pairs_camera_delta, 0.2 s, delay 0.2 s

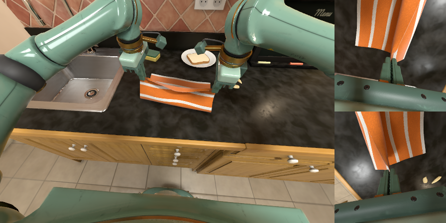R 171 -81 407, 5 44 90, 22 -88 42, 2. L -96 -136 444, 4 44 90, -24 88 -42, 2. Camera 382, 0 -58 -82

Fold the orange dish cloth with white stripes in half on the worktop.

R: position x=+13 y=-44 z=+69 rotation rx=+4.6 ry=+0.7 rz=-0.5 grip=-1 | L: position x=+15 y=-45 z=+69 rotation rx=+4.3 ry=+1.1 rz=-0.7 grip=-1
